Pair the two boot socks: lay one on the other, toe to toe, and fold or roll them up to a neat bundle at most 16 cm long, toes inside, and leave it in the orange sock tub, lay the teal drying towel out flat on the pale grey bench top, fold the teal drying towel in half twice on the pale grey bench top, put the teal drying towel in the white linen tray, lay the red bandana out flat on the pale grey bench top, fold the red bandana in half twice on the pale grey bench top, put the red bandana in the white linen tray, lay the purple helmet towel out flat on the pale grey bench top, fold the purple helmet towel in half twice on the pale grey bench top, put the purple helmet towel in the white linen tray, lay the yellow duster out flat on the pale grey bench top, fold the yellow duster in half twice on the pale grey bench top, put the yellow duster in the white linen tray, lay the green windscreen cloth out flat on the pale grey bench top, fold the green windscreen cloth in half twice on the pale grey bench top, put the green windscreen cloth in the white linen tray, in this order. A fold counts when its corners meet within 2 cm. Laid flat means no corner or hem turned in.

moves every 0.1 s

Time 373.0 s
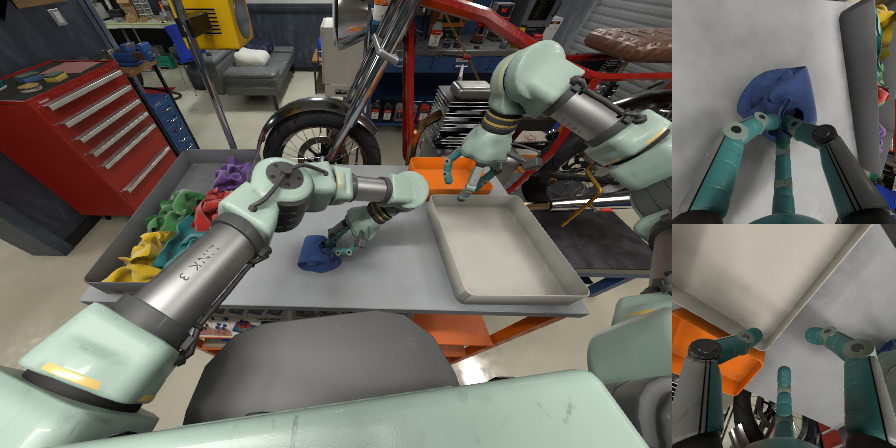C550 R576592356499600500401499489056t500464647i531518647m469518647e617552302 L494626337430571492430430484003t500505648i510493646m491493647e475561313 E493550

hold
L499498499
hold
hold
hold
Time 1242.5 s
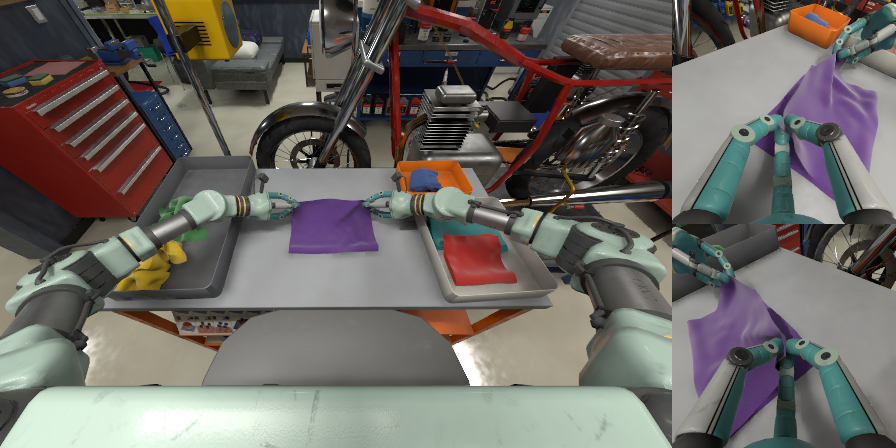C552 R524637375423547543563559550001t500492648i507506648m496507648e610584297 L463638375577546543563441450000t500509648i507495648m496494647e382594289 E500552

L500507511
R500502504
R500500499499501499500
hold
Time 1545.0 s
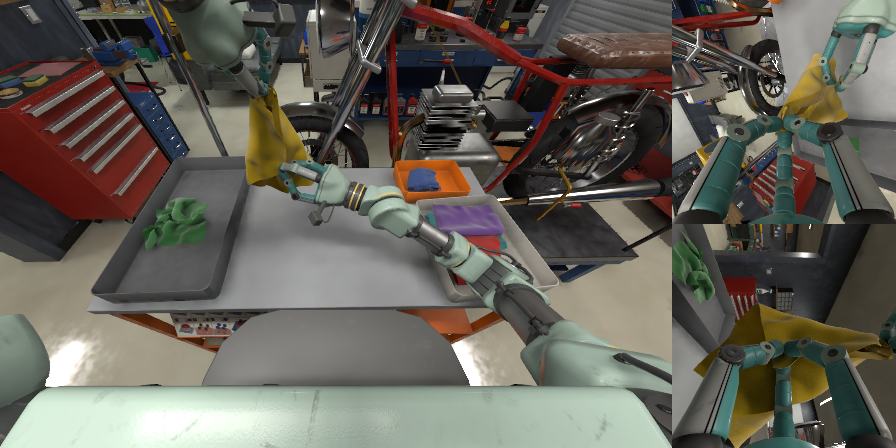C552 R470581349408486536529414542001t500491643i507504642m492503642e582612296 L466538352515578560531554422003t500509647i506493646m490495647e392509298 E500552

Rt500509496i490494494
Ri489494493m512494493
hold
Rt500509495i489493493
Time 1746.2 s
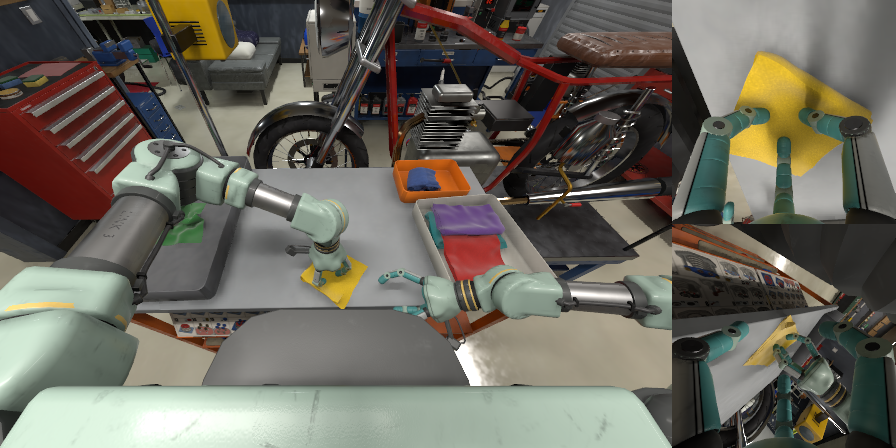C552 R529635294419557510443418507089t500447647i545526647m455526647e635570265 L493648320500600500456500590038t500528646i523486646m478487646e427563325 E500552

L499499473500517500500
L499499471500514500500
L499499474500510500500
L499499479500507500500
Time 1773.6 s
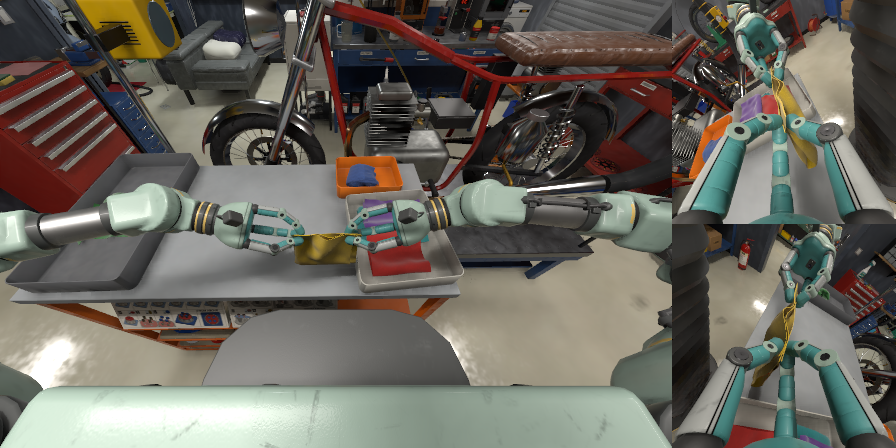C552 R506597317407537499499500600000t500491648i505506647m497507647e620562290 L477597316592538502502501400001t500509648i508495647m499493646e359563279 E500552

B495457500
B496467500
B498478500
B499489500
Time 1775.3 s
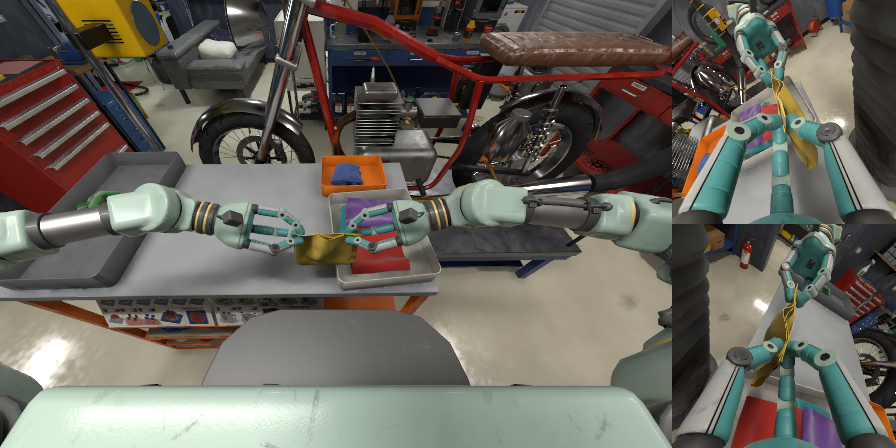C552 R506597316407538499499500600000t500491648i505506647m497507647e624562289 L477597316593538502502501400001t500509648i508495647m499493646e363563279 E500552

Le501518497
Le502523496
Le502524495
Le503524496
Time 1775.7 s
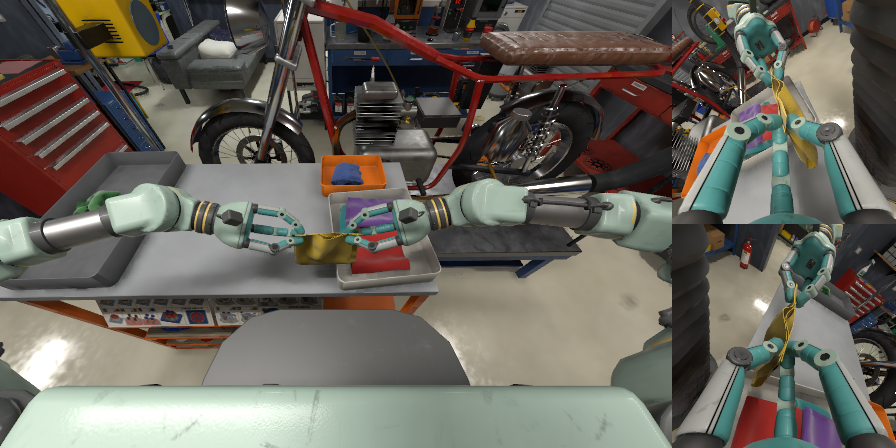C552 R506597316407538499498500600000t500491648i505506647m497507647e624562289 L477596316593538502502501400001t500509648i508495647m499493646e363568277 E500552

Le504525496
Le505526496
Le506526496
Le507527495
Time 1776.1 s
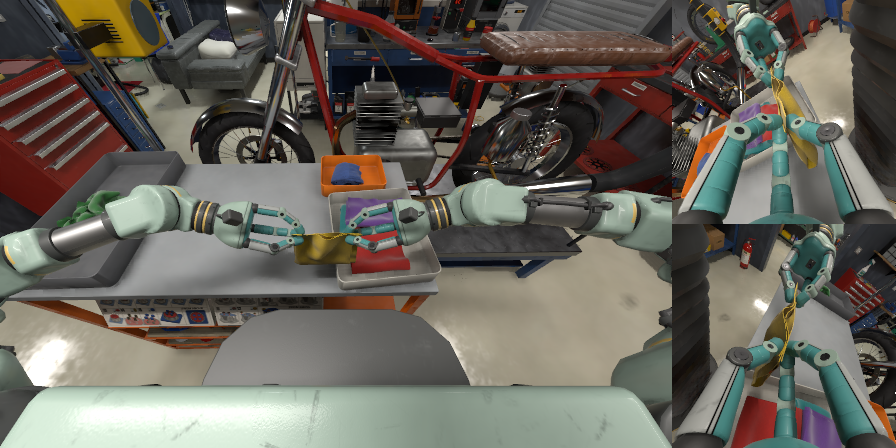C552 R506597316407538499499500600000t500491648i505506647m497507647e624561289 L477596316593538502502501400001t500509648i508495647m499493646e364576275 E500552

Le508528496
R503499499 L504499499e510526499
R509499499 L510499500e512522505
R517499501 L518499501e515518514
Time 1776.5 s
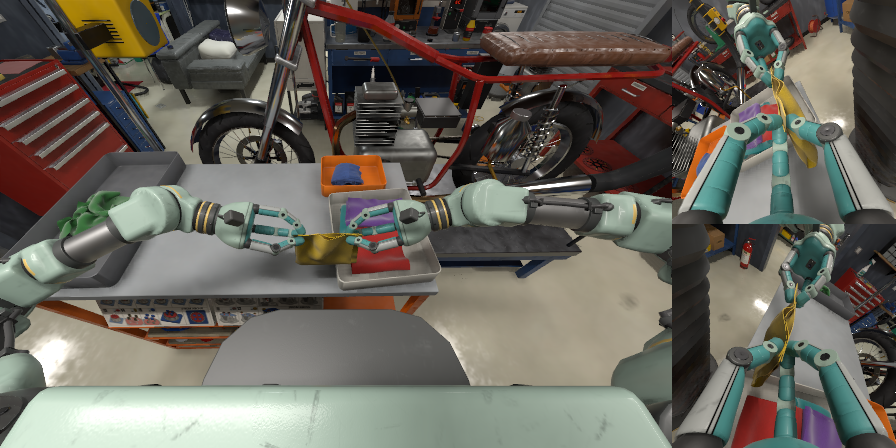C552 R507597317407538499499500600000t500491648i505506647m497507647e625562289 L478597317593538502502501400001t500509648i508495647m499493646e367584274 E500552

R524499502 L525499503e518515520
R529499502 L530500504
R531498503 L532499505
R532499503 L532500504
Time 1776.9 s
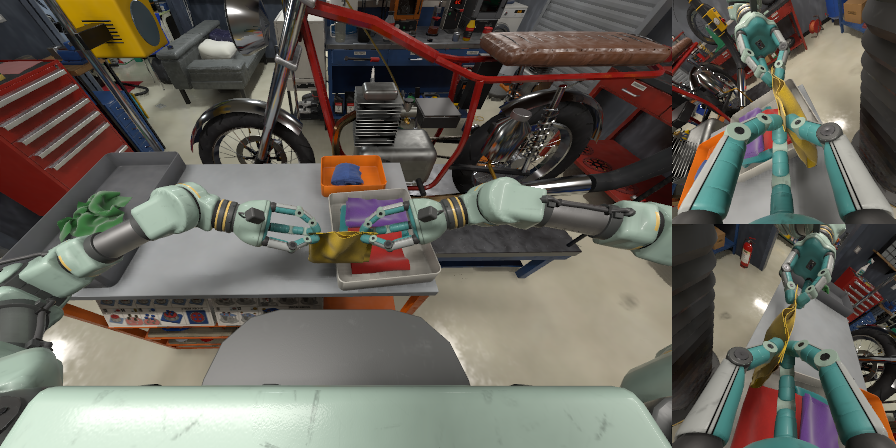C552 R516597318407538499499500600000t500491648i505506647m497507647e629563282 L486597318593538502502501400001t500509648i508495647m499493646e373589281 E500552

R531500503 L532500504500500500500
R531500503 L532501503
R530500503 L532501503
R530501503499501500500 L531503502500499500500
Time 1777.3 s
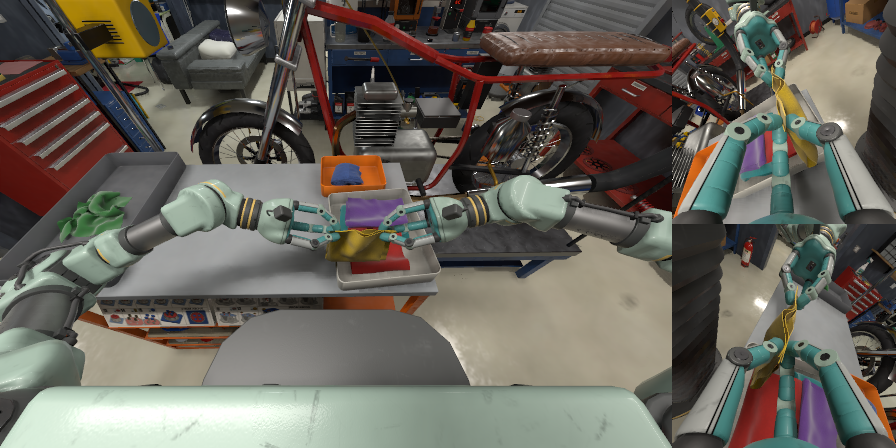C552 R525597319407538499499499600000t500491648i505506647m497507647e633564274 L496598319593538502502501400001t500509648i508495647m499493646e381592289 E500552

R530503502499502500500 L531504502500498500500
R529506502500503500500 L530508502500497500500
R529511501500504500500 L529511501500496500500
R527515502500504500500 L527515501500496500500
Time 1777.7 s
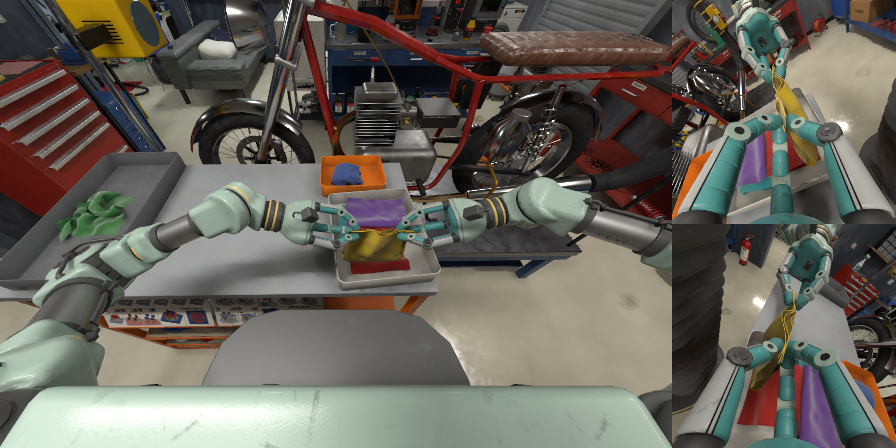C552 R535599320407537501502500600000t500491648i505506647m497507647e636564268 L507600321592538504504501400001t500509648i508495647m499493646e389596294 E500552

R524519501500504500500 L524518501500495500500
R518522501500505500500 L519522502499494500500
R512526500499507499500 L512526501498492500500
R506529500497509499500 L505529501497491500500
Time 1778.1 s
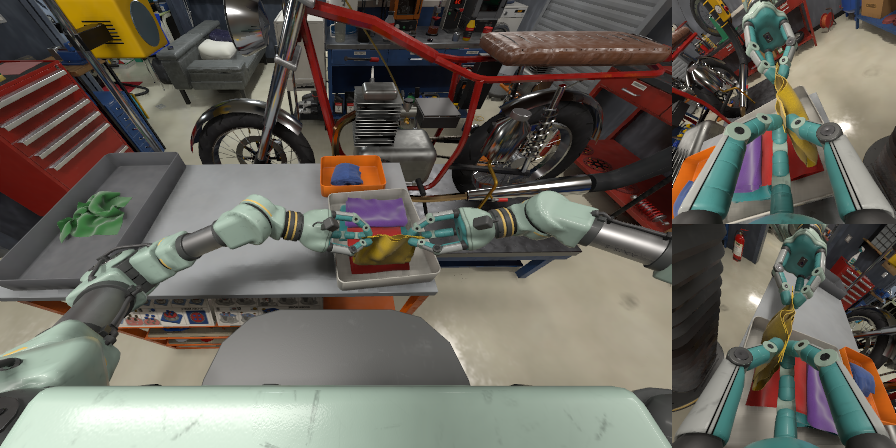C552 R542605321407537505506500600000t500491648i505506647m497507647e637565263 L513606322592538508509500400001t500509648i508495647m499493646e395603294 E500552

R501530500496511499500 L501530500496489500500
R499528501494513499500 L499529501495487500500
R498525503492515499500 L499525503492485501500
R499519507489517498500 L499519506490484501500
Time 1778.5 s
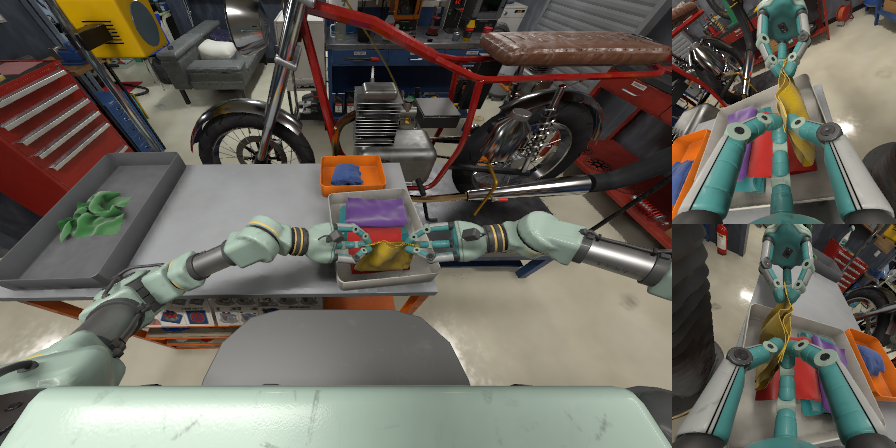C552 R543616322409539516520507598000t500491648i505506647m497507647e637568261 L514617323590539519523494403001t500509648i508495647m499493646e398612288 E500552

R499513510487518497500 L499513510487482502500
R498508513486518496500 L499509512486482502500
R498505515485518496500 L499505514485482503500
R497505515485518496500 L499504515484482503500
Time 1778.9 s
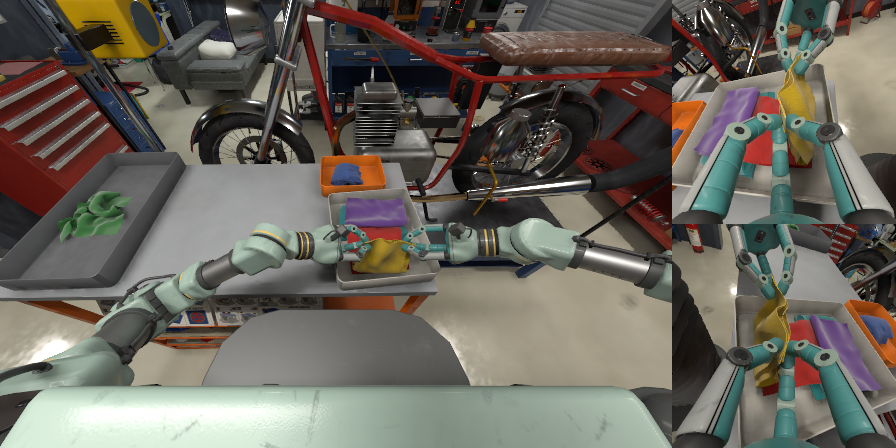C552 R543621326415545527540520590000t500491648i505506647m497507647e637566263 L514622327584545530542481411001t500509648i509495647m499493646e403618285 E500552

R498505515484517496500 L499504515484482503500
R498506515484516495500 L500505515483483504500
R498506515483515495500 L499507515483485505500
R498507515482515494500 L499507515482486506500
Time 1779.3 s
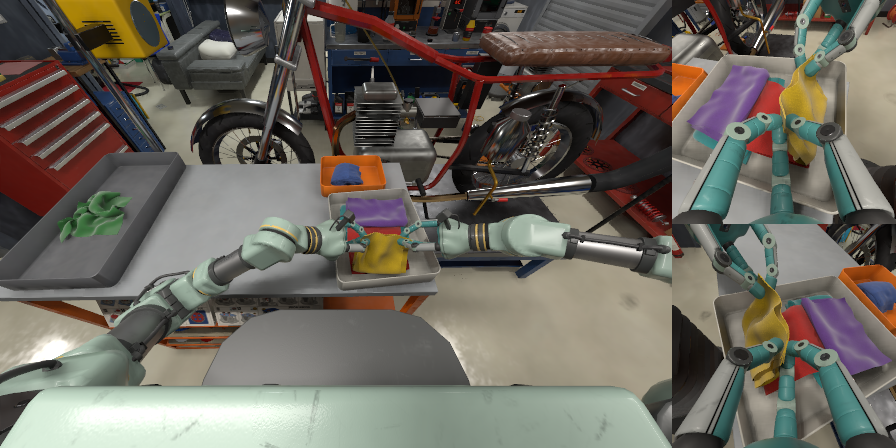C552 R542623332423555533556533576000t500491648i505506647m497507647e635560271 L514624332576555535558467426002t500509648i509495647m500493646e409619288 E500552

R499508515481515493500e483466539 L498508515482486506500
R500509515481514492500 L498509515481486506500
R500510515481513492500t500519489e481480532 L499509515481487506500
R500511515481512492500e480489530 L499511515481489507500
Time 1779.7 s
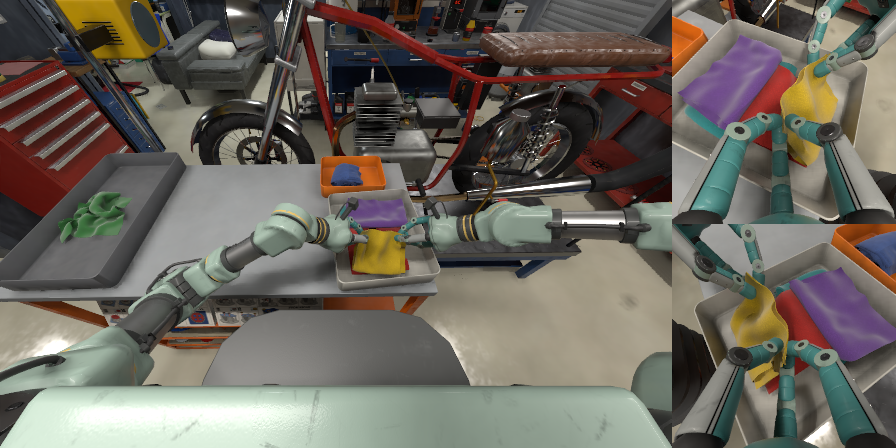C552 R542627337432567531569542559000t500491648i505506647m497507647e629550282 L514628337567567533571458444002t500509648i509495647m500493646e415616294 E500552

R499511515480511492500e481498527 L499511515480490507500
R499511514479509492500e481501527 L498512515479492508500e516483525
R499511514478508492500e480504527 L498511514478492507500i481511487e517482522
R499510511480507492500e480504525 L499508513481494507500e528494510
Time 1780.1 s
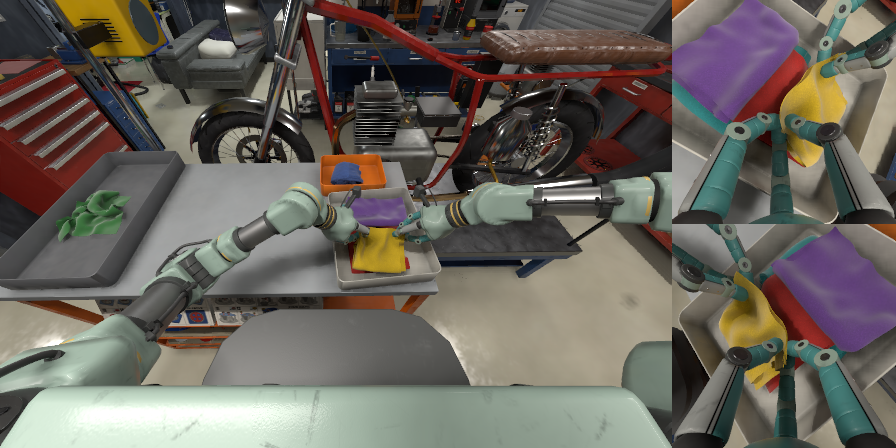C552 R542630342441578521578548541001t500490648i505506647m497507647e623548290 L514631341558578523579453461002t500510648i509495647m500493646e420610302 E500552

R499509508484506494500e482503521 L499507510485495505500e542517493
R500506503489504496500 L497506505490497504500e543527484
R500502501 L496504501494498502500e531522486
L496502499
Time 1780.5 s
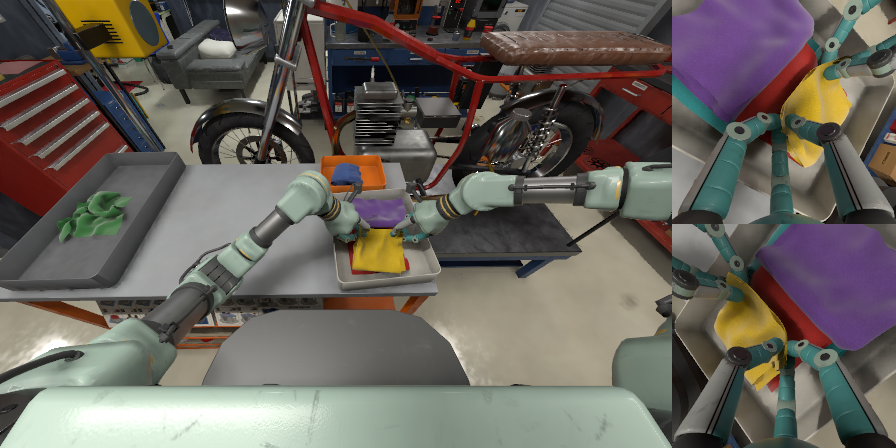C552 R542634344446583512582549530001t500490648i505506647m497507647e619549295 L515634344554583513583451472002t500510648i509495647m500493646e432617299 E500552

hold
R500499498500500499500
hold
hold
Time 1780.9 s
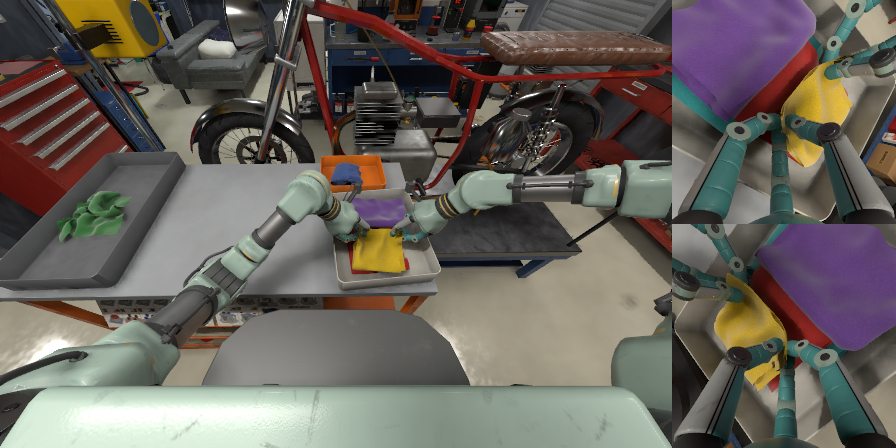C552 R542634344447584512582548529001t500490648i505506647m497507647e619549296 L514635344553584513583451473002t500510648i509495647m500493646e434617298 E500552

hold
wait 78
R501499498499500500500
R501502501496501498500 L497501501499500501500
R501506503492502497500 L497504503498499501500
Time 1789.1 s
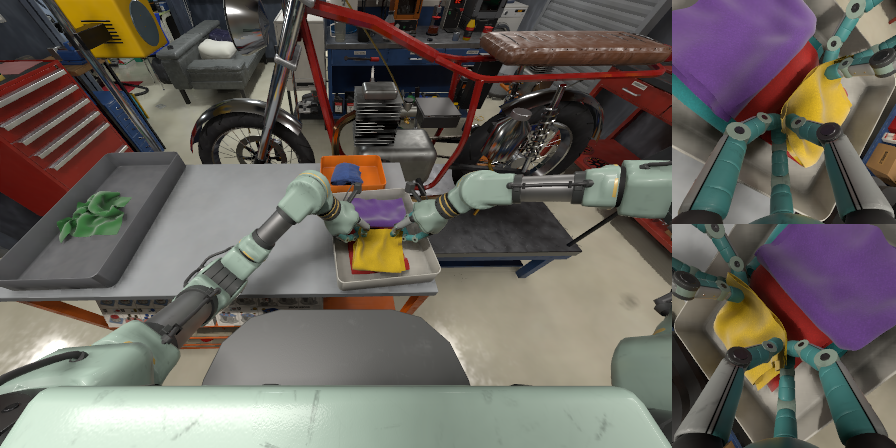C552 R542634344447584512582548529001t500490648i505506647m497507647e618549296 L514635344553584513583451473002t500510648i509495647m500493646e434617298 E500552

R500508505488502496500 L497507505496499501500
R500509506487502496500 L497509506496499501500
R500509505486502496500 L496509506495499501500
R500509504487502496500 L496509505496499501500
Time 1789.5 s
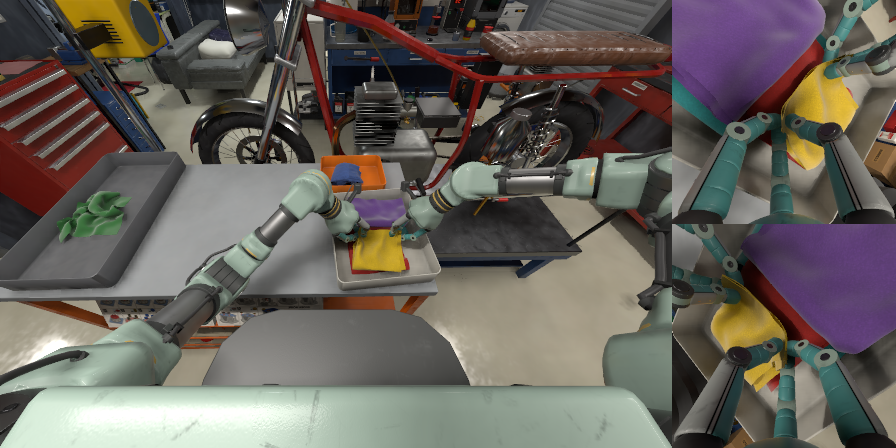C552 R542637346450587501585548521001t500490648i505506647m497507647e613550301 L515638345552585509584451476002t500510648i509495647m500493646e435617299 E500552

R500506502 L496506503
Re493507506
R500500498498500499500 L496500500500500500500
hold
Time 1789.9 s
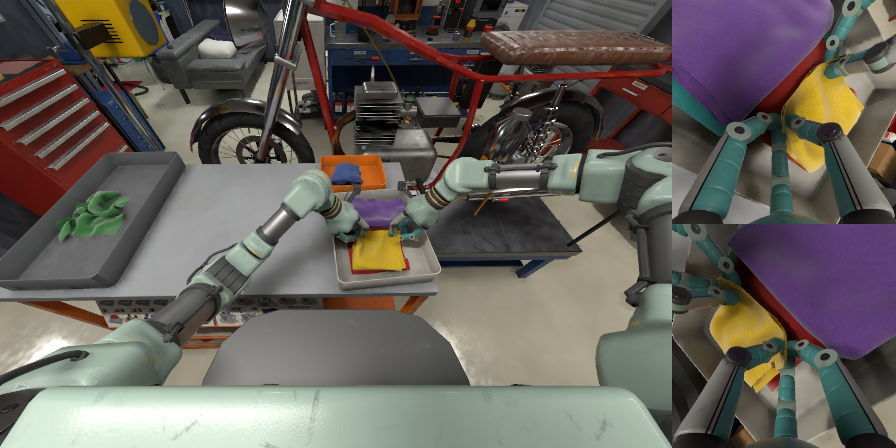C552 R542639347452588495586548516001t500490648i505506647m497507647e610551304 L515639346552585507584451478002t500510648i509495647m501493646e435616299 E500552

L496498500
R501499498
hold
Lt500505499i501499499m493503500
hold
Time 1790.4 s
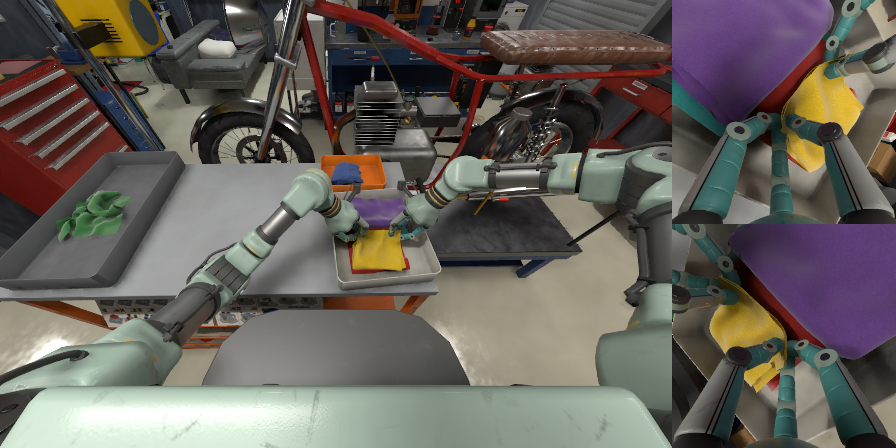C552 R542638347453588495586548516001t500490648i505506647m497507647e610551304 L514639346552585507584450478003t500511648i509495647m500493646e435616299 E500552

Lt500505499
Lt500505499m495500500
Lt500505499m495498501
Lt500505499
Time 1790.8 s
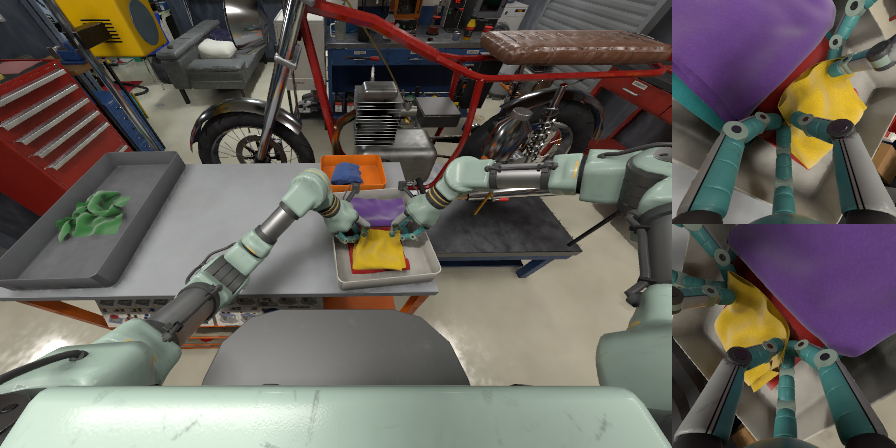C552 R543638347453588494587547516000t500491648i505506647m497506647e610551304 L514639347552585507584451478009t500517647i510494646m493496646e435616300 E500552

Lt500505499
Lt500507499
Lt500508500
Lt500509501
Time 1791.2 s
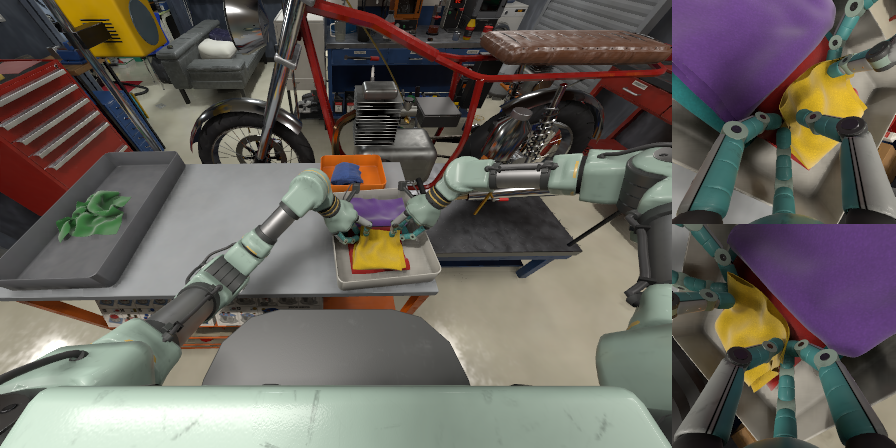C552 R543639347453588494586548516000t500491648i505506647m497506647e610551304 L514639347552585507584451478017t500526646i510494646m490494647e435616300 E500552

Lt500508501
hold
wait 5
L498498499
hold
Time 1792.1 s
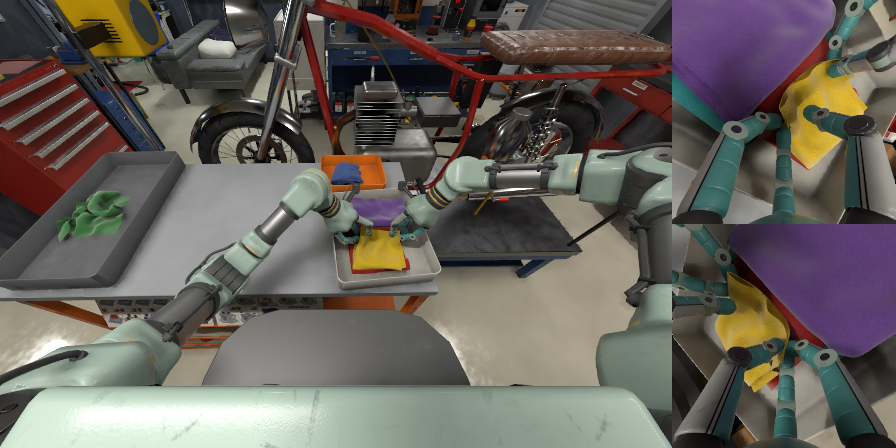C552 R543639347453588494586548516000t500491648i505506647m497506647e610551304 L514639347552585507584451478022t500534647i510494646m490494647e435616300 E500552

hold
hold
hold
Rt500496499i505500500m494499500
Rt500495499
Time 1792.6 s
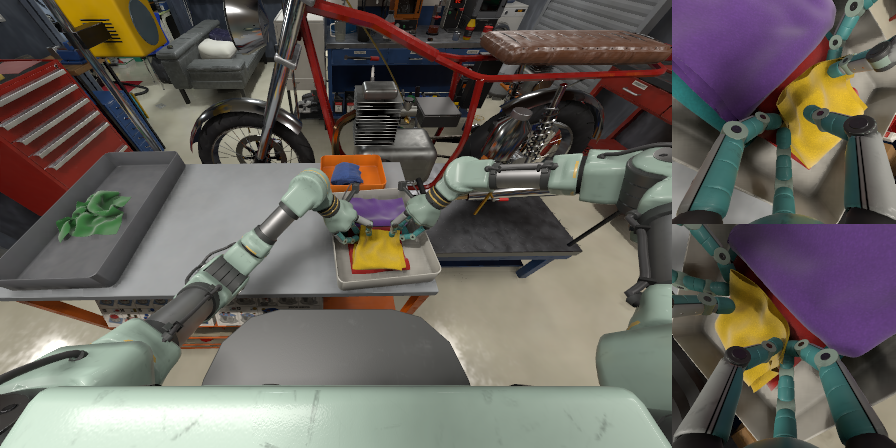C552 R543639347453588494586548516002t500488648i506505647m495506647e610551304 L513639347552585507584451478022t500534647i510494646m490494647e435616300 E500552

hold
Rt500495499m496500500
Rt500495499
Rt500495499
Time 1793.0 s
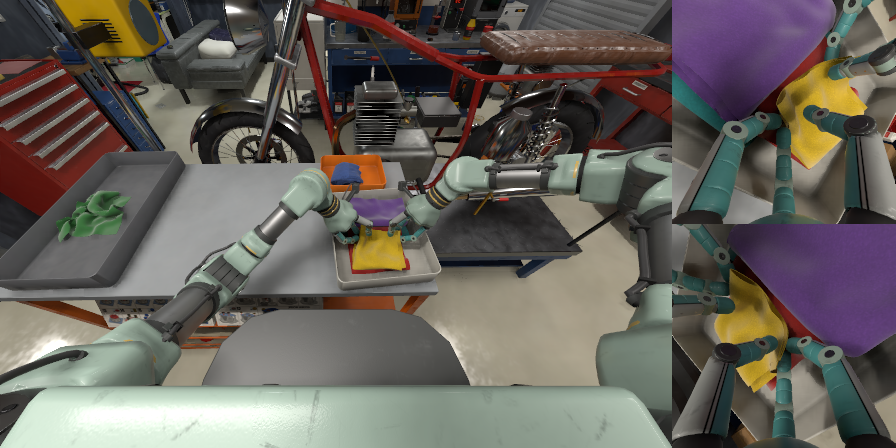C552 R543639347453588494587548516011t500482647i509506647m491505647e610551304 L513639347552585507584451478022t500534647i510494646m490494647e435616300 E500552

Rt500495499
Rt500494500
Rt500493500
Rt500492501
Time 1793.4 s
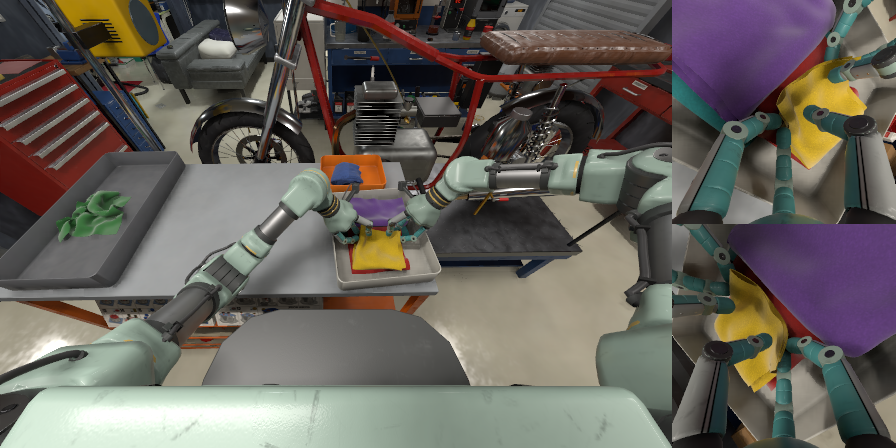C552 R543639347453588494587548516016t500475646i510506647m490506647e610551304 L513639347552585507584451478022t500534647i510494646m490494647e435616300 E500552

Rt500491501
Rt500492501
Rt500495500
hold
hold
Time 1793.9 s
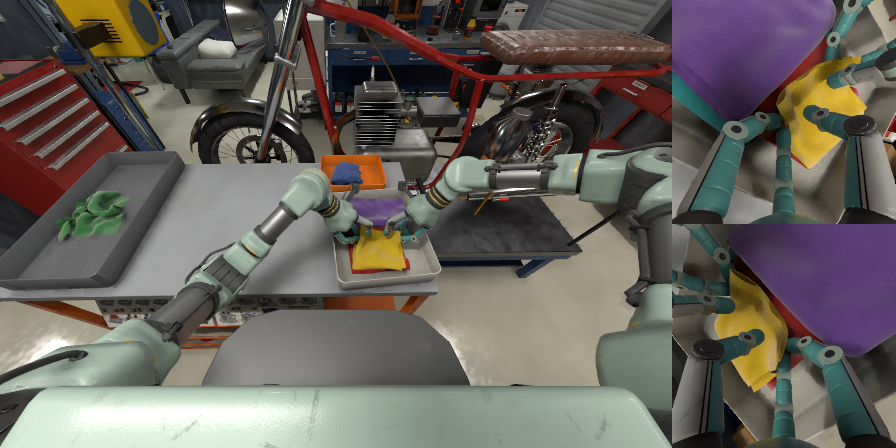C552 R543639347453588494587548516022t500466647i510506647m490506647e610551304 L513639347552585507584451478022t500534647i510494646m490494647e435616300 E500552

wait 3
R501498499500501499500 L497499499
R503498500499501497500 L494499500500500501500
R507498501498501495500 L490499501
R509498502498502493500e495499505 L488498501500499502500
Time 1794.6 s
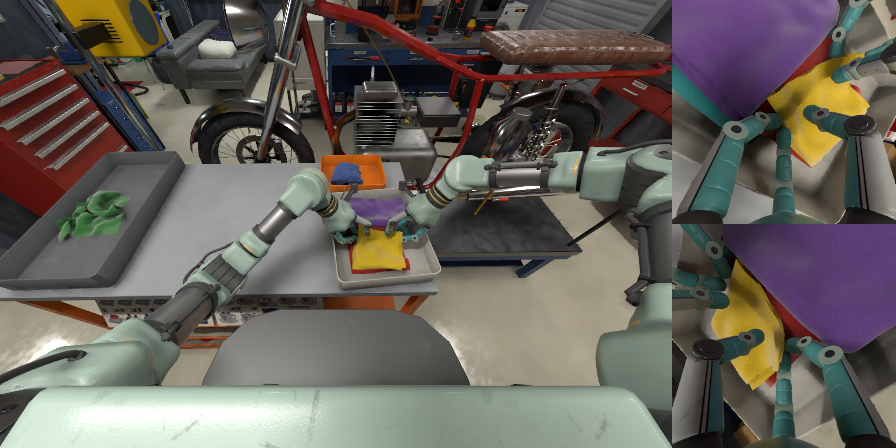C552 R544639347456589493588545514022t500466647i510506647m490506647e610551304 L512639347551586507585451478022t500534647i510494646m490494647e434616300 E500552

R511497502498502492500e495499504 L486498501
R511496502499503491500e496498503 L487495500501499502500e499500498
R511496501499503491500 L491491500502500502500e529516486
R509494500500502491500 L489491499502499502500e560529471
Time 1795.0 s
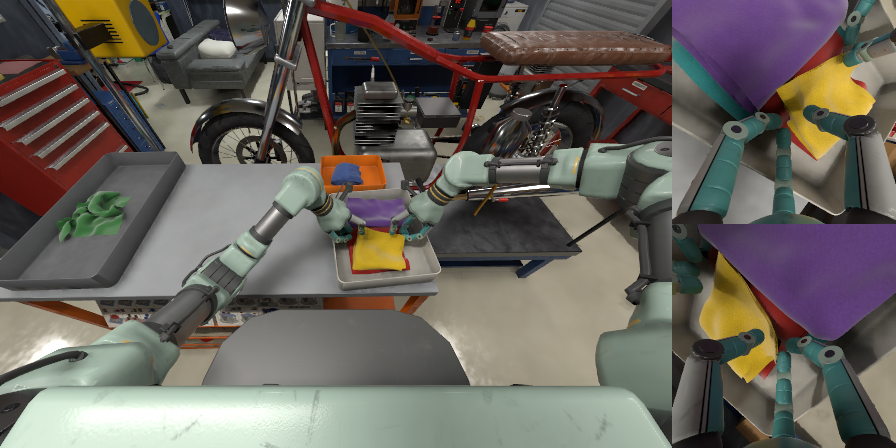C552 R548639348464593493592537511022t500466647i510506647m490506647e610550304 L508638348549587508586453478022t500534647i510494646m490494647e433617298 E500552

R508491499 L488492498503499502500e564529468
R507489498502501497500 L486494497504499501500e544520475
R505487497503500500500 L488491497505500501500e520509487
R503486497503500501500 L491487498506500500500e507503495
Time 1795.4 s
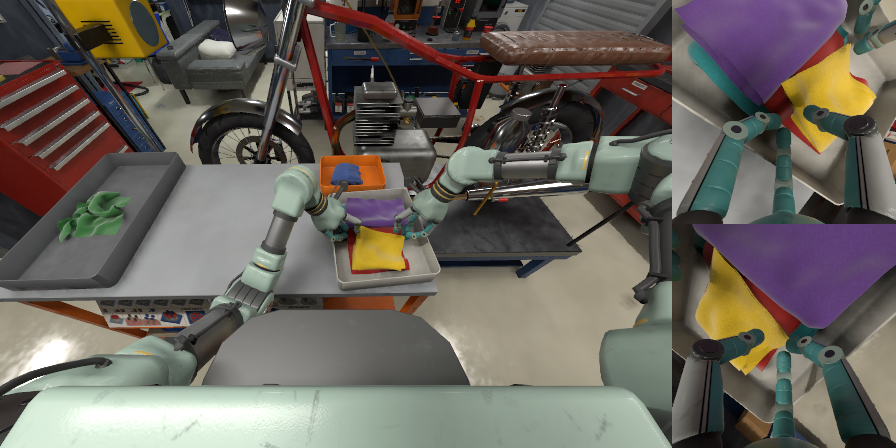C552 R550636348467594495594533511022t500466647i510506647m490506647e610546304 L504636347549586512586455476022t500534647i510494646m490494647e448625290 E500552

R502486497503499502500 L494485498506501499500e518503494
R502485498 L495485498505501499500e533503490
R501487498502499502500 L497487498504501499500e540502488
R501489498 L498490498503500499500e535500491
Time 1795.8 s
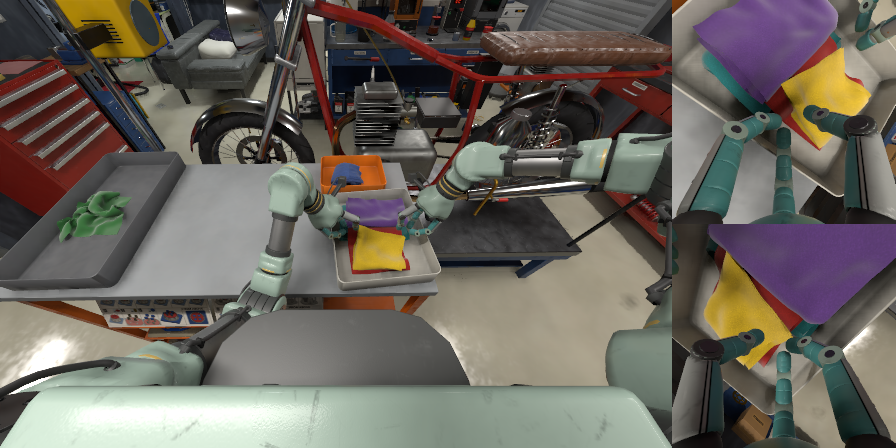C552 R552632348465594497593535513022t500466647i510506647m490506647e613545301 L503632347550585517585455473022t500534647i510494646m490494647e456626287 E500552

R500493498501500501500 Le522499495
hold
L498498499
hold
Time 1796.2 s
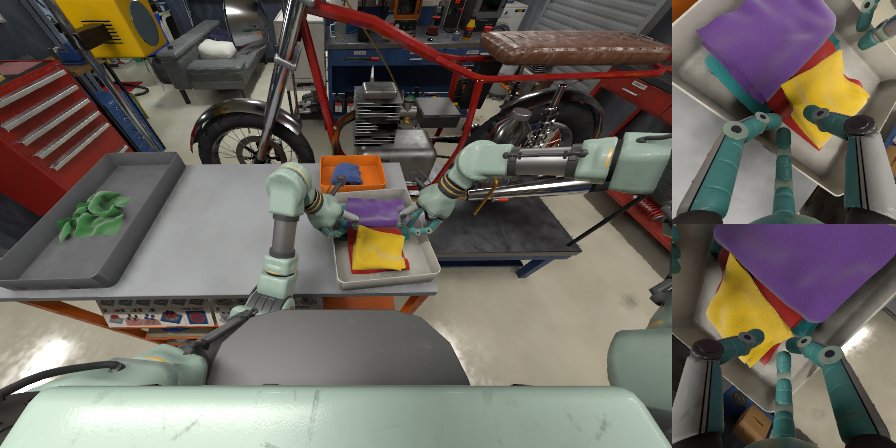C552 R551631348465593498593535513022t500466647i510506647m490506647e613544301 L503631348550585518585455473022t500534647i510494646m490494647e461626285 E500552

hold
hold
hold
R499496499502496501500t500509500i510506500m490506500 L499495498501504500500t500492500i510494500m490495500
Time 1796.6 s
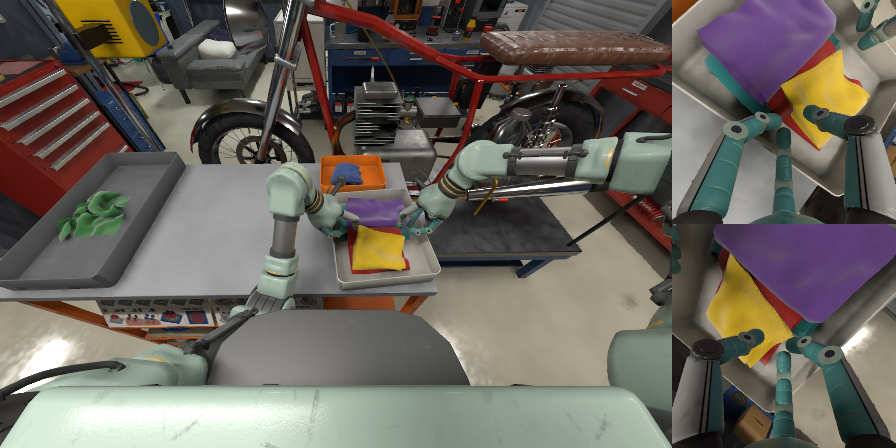C552 R552630348465593498593535513022t500466647i510506647m490506647e613544301 L503631347550585518585455473022t500533647i510494646m490494647e461626285 E500552

R499494499503491501500t500505500i515509500m485509500 L498493498502507501500t500501500i519489500m481489500e487495510
R499490498506485502500 L496489499503513502500t500502500m482490500e475492517
R499488498507481503500 L494487499504516502500e467489522
R499486497508479504500 L492486499505519502500e463486524
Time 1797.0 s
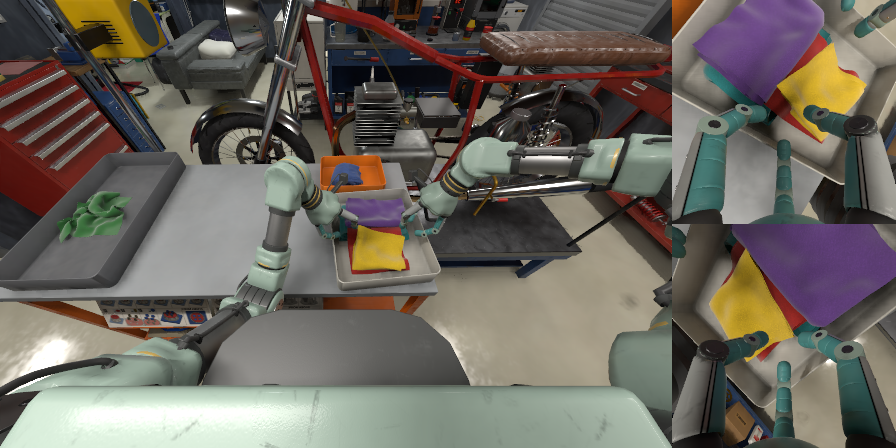C552 R551628348462593498588536530040t500471647i524514647m476514647e615545299 L502628347551585514581458460050t500534647i528484646m472484647e455625289 E500552

R499486498509478504500 L491486498505520502500e462485524
R499486497509477504500 L489486497505520502500e463483523
R499486497509477503500 L487486496505520502500e464482521
R499486497509477503500 L486486496505520501500e465480520
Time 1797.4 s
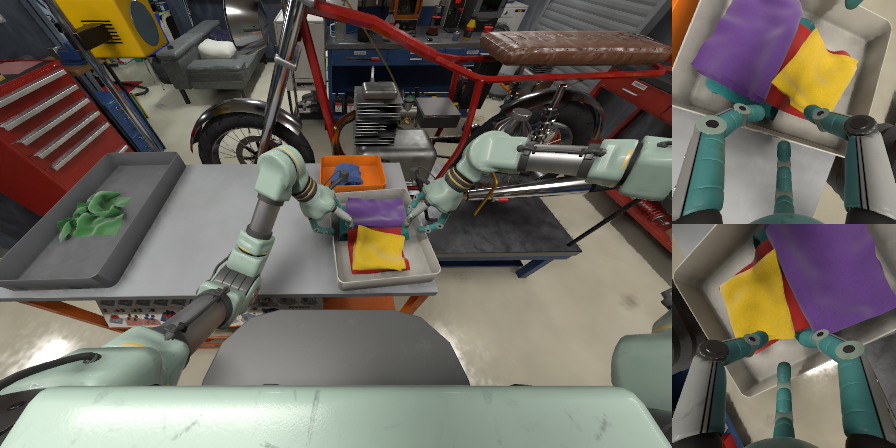C552 R552624347460591497578536552041t500471647i524514647m475514647e617546297 L500625347551586508573463442052t500534647i529483646m471483647e442619297 E500552

R499486496509477504500 L485486496504520501500e467479518
R499486496509477504500 L483486497504520501500e468478517
R499486496508477504500 L482487497504520502500e469477516
R498487497508477504500 L481488497505520502500e470477515
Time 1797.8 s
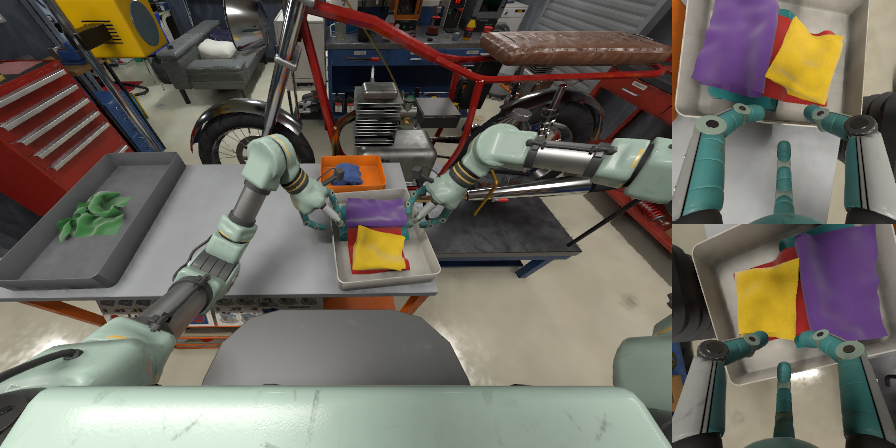C552 R552620346456590495557532575041t500471647i524514647m475514647e619547296 L494620346550587500556468424052t500534647i529483646m471483647e431613302 E500552

R498488498509477503500 L481488497505520502500e471477513
R497488497509477504500 L480488497505520502500e472476512
R497487496509478503500 L479488497505520502500e474476511
R496487496509481504500 L477488496507520503500
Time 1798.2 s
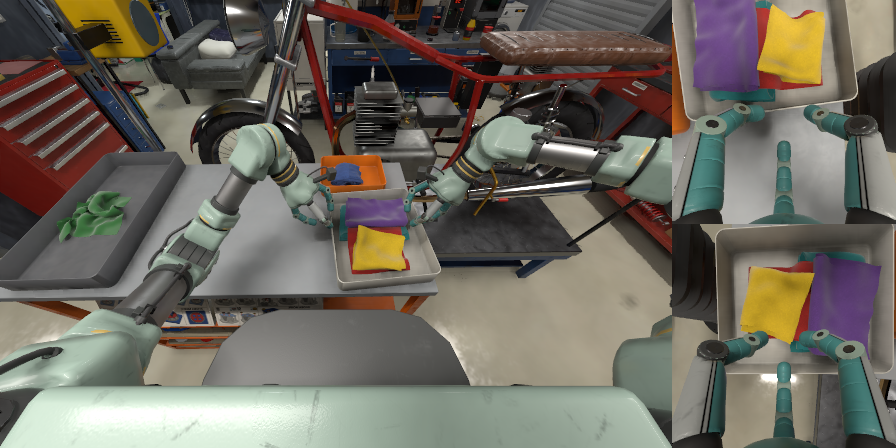C552 R551616345454589492535526590041t500471647i524514647m475514647e619548295 L488617345547588494538474411052t500534647i529483646m471483647e421605306 E500552

R496488495510483503500 L476488496509520504500
R494488494511486504500 L473487497511520505500
R492489494512488503500 L470487498512520506500e476480503
R489489493513490504500 L466486499513520506500
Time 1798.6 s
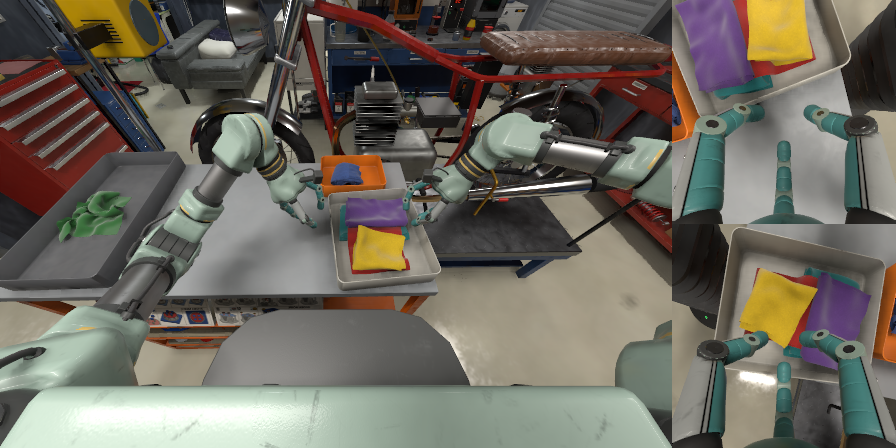C552 R550613344452588495520517597041t500471647i524514647m475514647e621548293 L480614345542591495521485403052t500534647i529483646m471483647e413599308 E500552

R486489493513490504500 L462487500514519506500e470481497
R485489492512490504500 L459489501514519506500e469483494
R484490492512490504500 L456490502514519506500
R483490492512490504500 L455490502514520506500e468485490
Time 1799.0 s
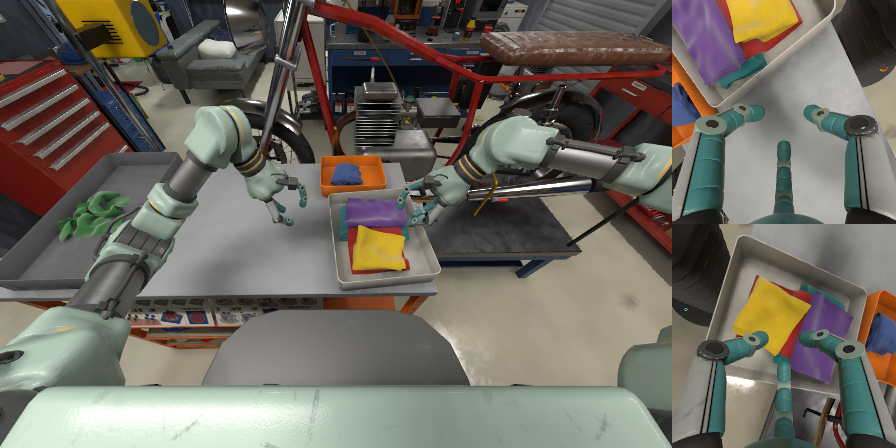C552 R545610342448586502507502600041t500471647i524514647m475514647e623549291 L466610346534594502497504400052t500534647i529483646m471483647e403593306 E500552

R483490491512490504500 L454490502513520506500e469488488
R484489491512490504500 L455491500513520506500e470490485
R485489491512491504500 L456492499513520506500e471491484
R486490492512492504500 L457494498511520509500
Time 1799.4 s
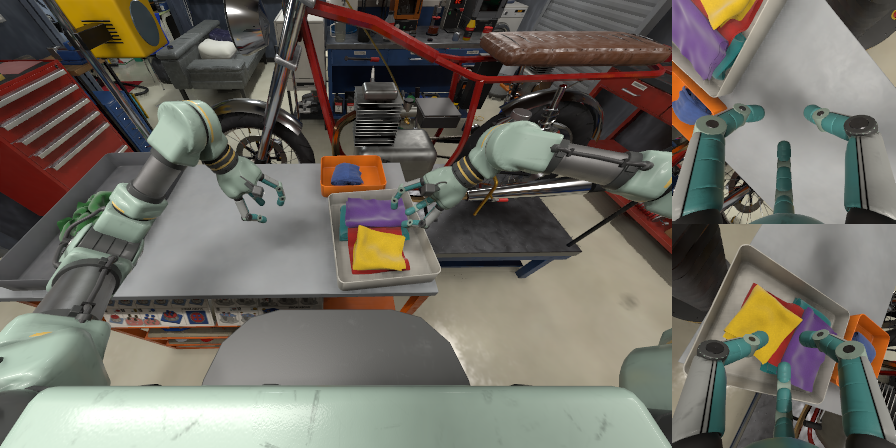C552 R540607340444582508497488599041t500471647i524514647m475514647e625550289 L452608347530595509474517405052t500534647i529483646m471483647e392589301 E500552

R486491493512493505500 L457495499509519511500
R487491493511494506500 L457495499507519514500e477479491
R489491493511495506500 L457495500506518515500e477476491
R489492492511495506500 L457495500506518516500e478475490
